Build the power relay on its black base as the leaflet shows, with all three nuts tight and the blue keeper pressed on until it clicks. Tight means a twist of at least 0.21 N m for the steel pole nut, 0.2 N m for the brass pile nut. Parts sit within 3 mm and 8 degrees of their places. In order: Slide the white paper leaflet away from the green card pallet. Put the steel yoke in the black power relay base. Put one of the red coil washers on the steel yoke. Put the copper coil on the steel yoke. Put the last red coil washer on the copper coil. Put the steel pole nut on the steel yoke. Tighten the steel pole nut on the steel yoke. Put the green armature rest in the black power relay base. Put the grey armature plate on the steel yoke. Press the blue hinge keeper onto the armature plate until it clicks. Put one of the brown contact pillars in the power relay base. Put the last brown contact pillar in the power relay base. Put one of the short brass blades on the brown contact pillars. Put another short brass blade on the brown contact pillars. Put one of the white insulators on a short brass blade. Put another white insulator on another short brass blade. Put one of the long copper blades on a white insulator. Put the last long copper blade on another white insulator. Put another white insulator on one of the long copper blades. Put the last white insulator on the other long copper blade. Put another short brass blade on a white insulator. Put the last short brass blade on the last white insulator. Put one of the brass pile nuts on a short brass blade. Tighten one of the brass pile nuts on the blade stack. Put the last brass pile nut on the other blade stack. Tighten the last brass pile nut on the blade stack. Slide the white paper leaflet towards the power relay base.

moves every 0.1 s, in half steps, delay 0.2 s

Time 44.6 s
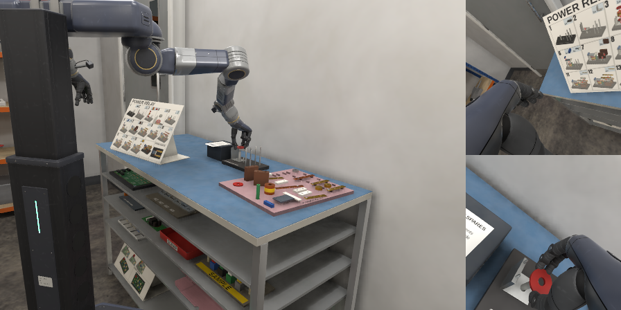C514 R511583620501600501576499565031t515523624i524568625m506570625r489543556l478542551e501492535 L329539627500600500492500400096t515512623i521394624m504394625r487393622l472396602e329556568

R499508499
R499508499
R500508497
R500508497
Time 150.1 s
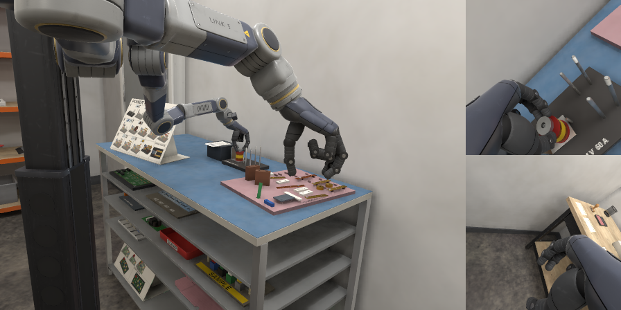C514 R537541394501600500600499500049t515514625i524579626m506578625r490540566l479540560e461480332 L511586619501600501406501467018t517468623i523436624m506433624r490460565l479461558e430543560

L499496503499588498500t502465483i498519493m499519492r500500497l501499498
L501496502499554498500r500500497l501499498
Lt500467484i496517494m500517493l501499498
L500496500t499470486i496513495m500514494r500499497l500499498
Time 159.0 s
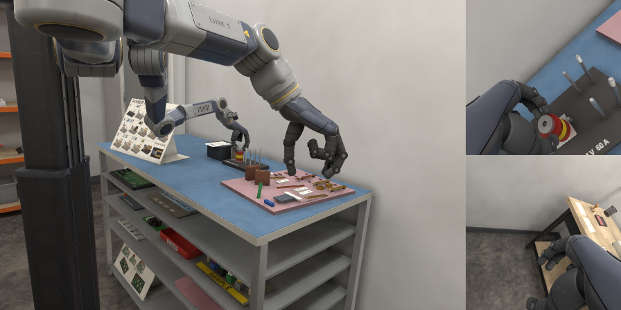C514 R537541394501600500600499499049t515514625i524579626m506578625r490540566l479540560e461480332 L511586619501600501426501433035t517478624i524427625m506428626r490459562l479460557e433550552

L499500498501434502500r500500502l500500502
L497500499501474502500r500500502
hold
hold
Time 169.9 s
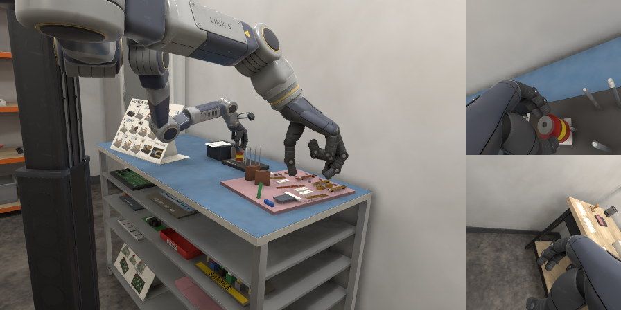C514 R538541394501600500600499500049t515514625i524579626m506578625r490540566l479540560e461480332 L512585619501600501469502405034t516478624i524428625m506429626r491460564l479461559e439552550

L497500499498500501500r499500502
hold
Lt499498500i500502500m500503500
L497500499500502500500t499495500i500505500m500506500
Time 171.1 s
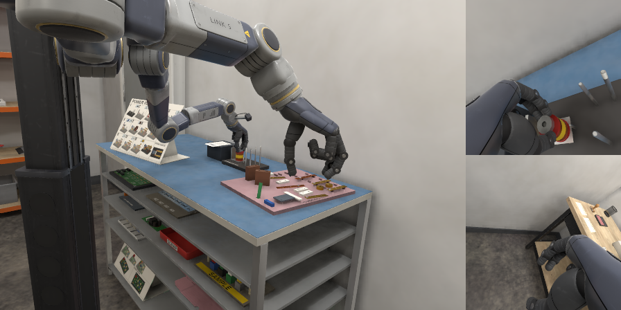C514 R537541394501600500600499500049t515514625i524579626m506578625r490540566l479540560e461480332 L511586619500600501432501427020t516469623i524434625m506433625r490460565l479461558e433550553

L494496502500594500500t502467484i498517494m500522490r500500497l501499498
L495496503499594498500t500469485i498516494m500521491r500500497l501499498
L497496502499592498500t498472487i498514495m500520491l500500498
L498496501501562497500t497475489i498511496m499517493r500499497l500500498
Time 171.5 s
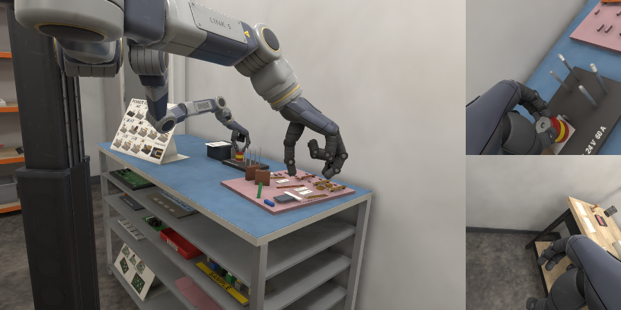C514 R537541394501600500600499499049t515514625i524579626m506578625r490540566l479540560e461480332 L511586619500600500400500498015t519466623i524438624m506435625r490460561l479460555e435539563

L498496501499524498500t495479492i498508498m500514495l500500498
L498494501500504500500t494483494i499506499m500512496r500499497l500499498
Lt493486495i499505499m501511496r500499498
Lt493488496i499504499m501510496l500499499
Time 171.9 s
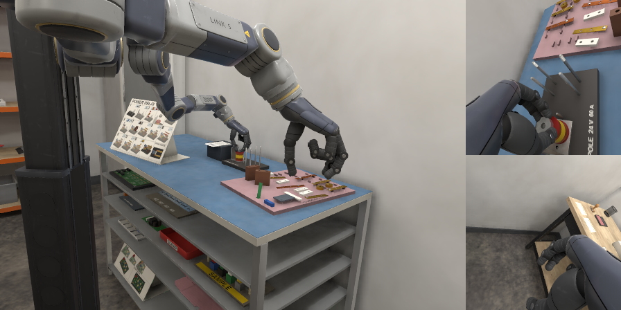C514 R537541394501600500600499500049t515514625i524579626m506578625r490540566l479540560e461480332 L511586619501600499403502526015t519467623i524438624m505435625r490459558l479460553e440533568

Lt495491497i499502499m500508497
L499496503500496500500t499496499i500501500m500504499
L499498503500488500500t502499500i500499500m499500500
L498500501501458502500t502501500i500498500m499498500
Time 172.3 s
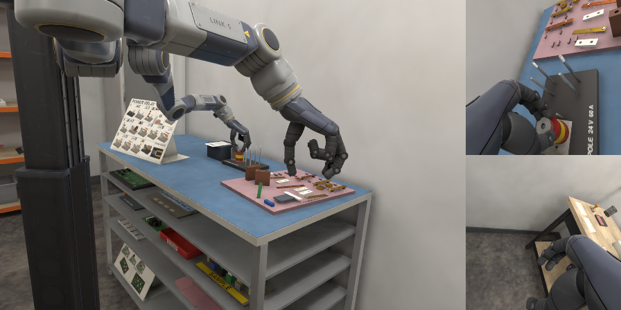C514 R537541394501600500600499500049t515514625i524579626m506578625r490540566l479540560e461480332 L511586619501600499403501525018t515469624i524438625m506434626r490459557l478459551e440533568

L497500499501422502500t501501500i500497500m499497500
L498498497500406500500t501503500i500496500m500496500e454558446
L499498498500404500500t500507500i500493500m500495500r500500503l500500502
L500498500502404499500t499506500i500493500m501495499r500501504l500501503
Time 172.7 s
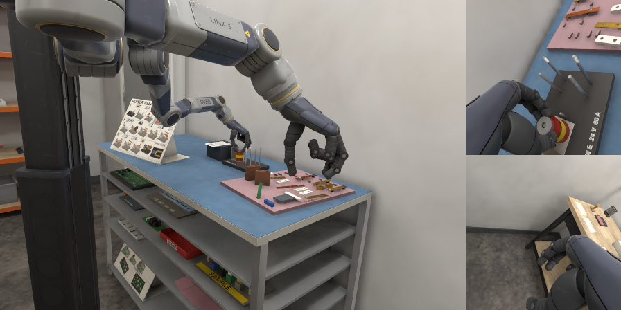C514 R537541394501600500600499500049t515514625i524579626m506578625r490540566l479540560e461480332 L511586619501600500401501484023t517471624i524435625m505431626r490459557l478459551e432543560

L502498499502406499500t498504500m501498499r500501503
L501500497500406500500t498502500i500499500m501501499r500501506l501502505
L499498498500402500500m500502500l501501504
L499496498501426502500l501501504e538500500
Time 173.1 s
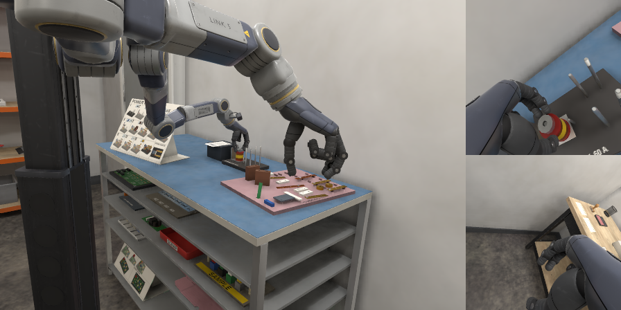C514 R537541394501600499600499500049t515514625i524579626m506578625r490540566l479540560e461480332 L511586619501600501436501423035t516477624i524428625m506426625r490460560l478460554e434551551

L499498498501466502500r500500502
hold
Ll500500501
hold
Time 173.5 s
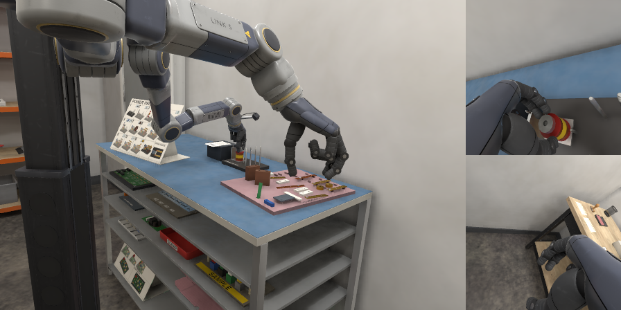C514 R538541394501600500600499500049t515514625i524579626m506578625r490540566l479540560e461480332 L511586619501600501475501403034t515478624i524428625m506428625r490460565l479461559e439551551

hold
L499498498500504500500t500496500i500504500m500505500
L500498500500510500500
L500500500500518500500
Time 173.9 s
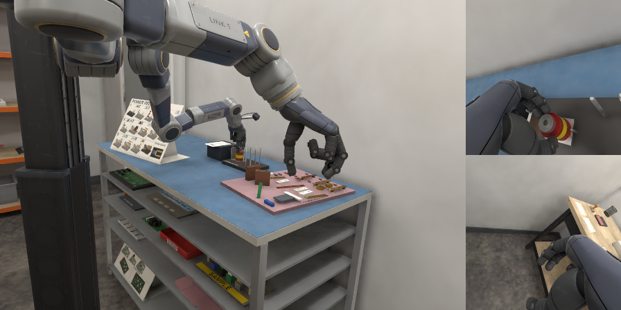C514 R537541394501600500600499500049t515514625i524579626m506578625r490540566l479540560e461480332 L511586619500600501474501403034t515478624i524429625m506428625r490460566l479461559e439551551

L497500499500528500500t500497500i500504500m500499500
L496500498500554500500t500497500
L496498498500580500500t500497500i500504500
L497498499499592498500t500499500i499500500m500501500e466476529
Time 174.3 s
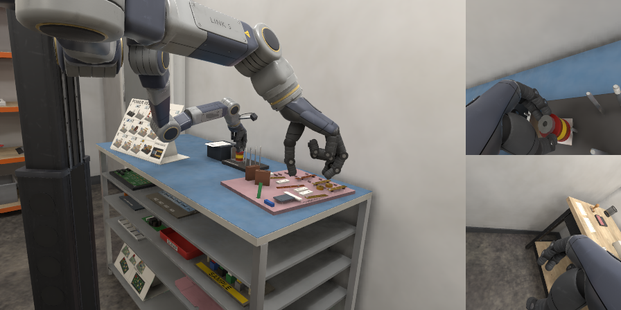C514 R537541394501600500600499500049t515514625i524579626m506578625r490540566l479540560e461480332 L511586619500600501456501410026t515473624i524433625m506431625r490460566l479461560e435551551

L496498500499594498500t500492498i499504499m500506498r500500499l500500499
L494498502499594498500t502477492i498511496m500514495r500500498l500500498
L496498500499594498500t504464484i498519493m499519492r500500497l501500497
L498498501499594498500t504464482i497521492m499520491r500500497
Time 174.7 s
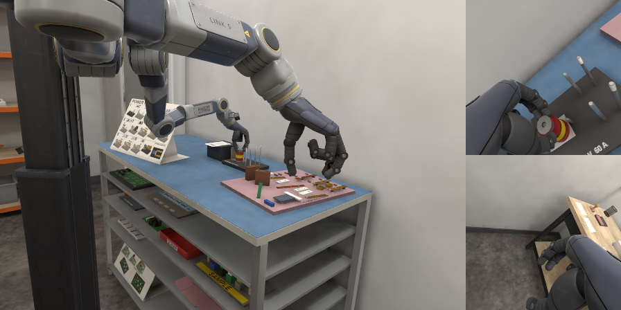C514 R537541394501600500600499500049t515514625i524579626m506578625r490540566l479540560e461480332 L511586619500600501409501459021t516469624i523434625m506432625r490460565l479461559e431544559

L498496501499586498500r500500497l501499497
L500494500501554497500i497519493m500519492r500500497
Lt501467484i498518494m500518493r500500497l500500498
Lt499470486i498516495m500515494r500500497l500500498
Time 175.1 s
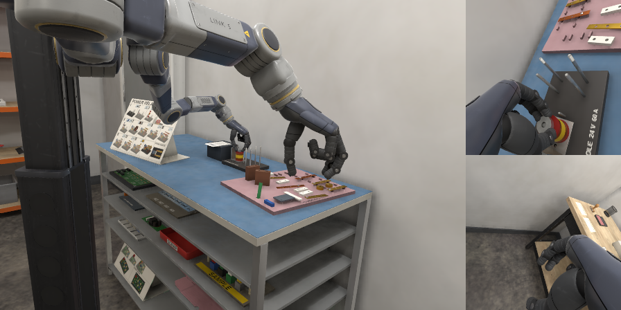C514 R538541394501600500600499500049t515514625i524579626m506578625r490540566l479540560e461480332 L511586619501600500403501525016t519467623i523437624m505435624r490460561l479460555e440533568

L499496498500500500500t498474489i498513496m500513495l500500498
Lt498482493i498509497m500509496
L499496498500494500500t500494498i500503499m500503499r500500501l500500501
L499498498500484500500t501500500i500499500m499500500
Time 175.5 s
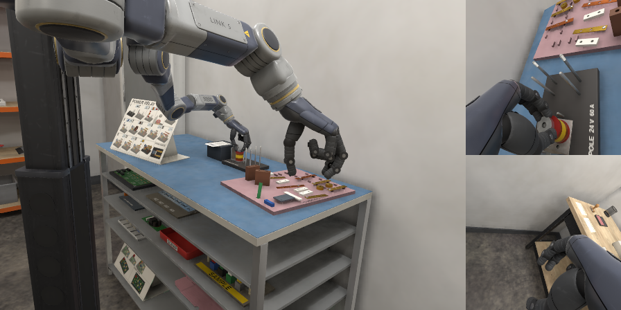C514 R537541394501600500600499500049t515514625i524579626m506578625r490540566l479540560e461480332 L511586619502600500403502526016t518467623i524437625m506434625r491460559l479460553e440533568

L499500498501452502500t501501500i500498500m500498500
L498498497501418502500t501502500i500497500m500497500e448554455
L498498494499404498500t501503500i500496500m500496500
L500498496499404498500t499508500i500493500m500494500r500500502l500500502
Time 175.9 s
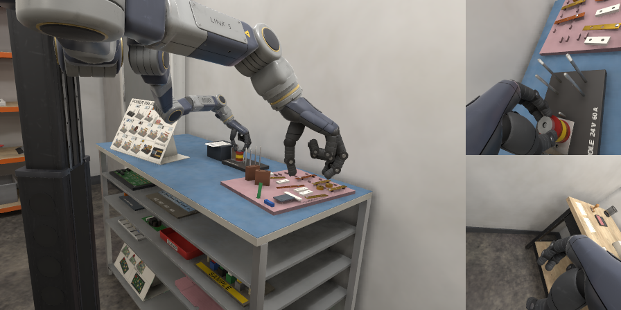C514 R537541394501600499600499500049t515514625i524579626m506578625r490540566l479540560e461480332 L511586619500600501400500499021t518470624i524435625m506432625r491460560l479461554e433540563

L501498497500408500500t498507500i500493500m500495500r500499504
L501498497500410500500t497505500i500497500m500498500
L501500497500406500500m500502500r499499503l500500502
L500500500500404500500r499500502
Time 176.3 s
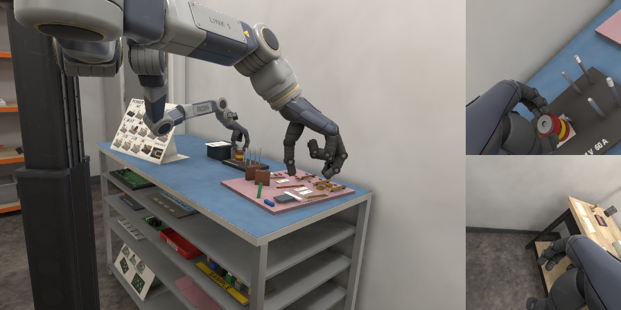C514 R537541394501600500600499499049t515514625i524579626m506578625r490540566l479540560e461480332 L511586619501600501425501434035t517477624i524428625m506426625r491460562l478461556e432549553

L500498500501432502500r500500502l500500502e536500501
L497500499501470502500l500500502
Lr500500501
hold
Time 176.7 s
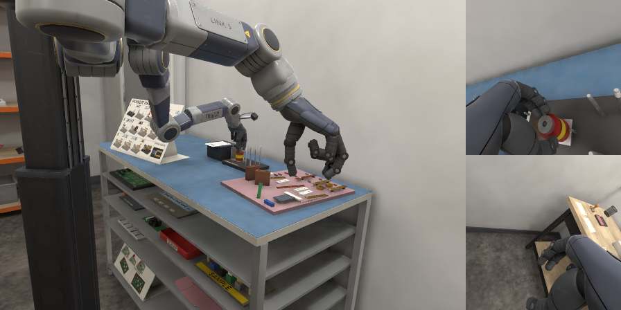C514 R538541394501600500600499500049t515514625i524579626m506578625r490540566l479540560e461480332 L512585619501600502473502404035t516478624i524428625m506428625r490460565l478461558e438551551

Ll501500501
hold
Lt499496500i500504500m500505500
L500498500500504500500
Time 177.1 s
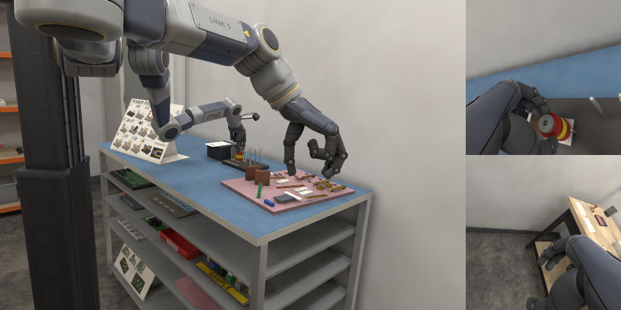C514 R537541394501600500600499500049t515514625i524579626m506578625r490540566l479540560e461480332 L511586619500600502474502403035t516478624i524428625m506428625r490460566l479461560e438551551

L498498501500512500500i500504500m500505500
L497500499500520500500t500497501i500504501m501500500
L498500497500532500500i500504501
L498500497498560501500t500497500i500504500m500499500
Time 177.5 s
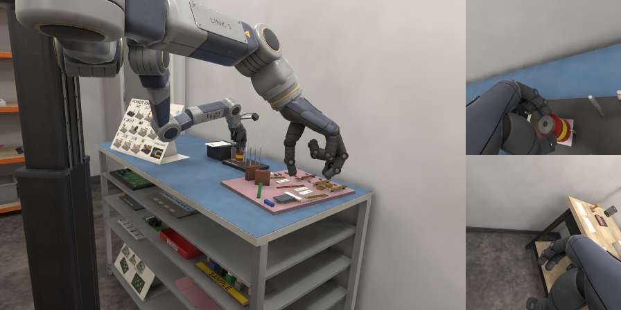C514 R537541394501600500600499500049t515514625i524579626m506578625r490540566l479540560e461480332 L511586619500600502466502406026t515474624i524433625m506433626r490460566l479461560e437551551

L496500498498584501500m500503499e462484519
L494498499499592498500t501489497i498508498m499508498r500500498l500500498
L493498500499592498500t502479492i498512495m499513495r500500497
L496498500499594498500t504470487i497517493m499517493l500500497
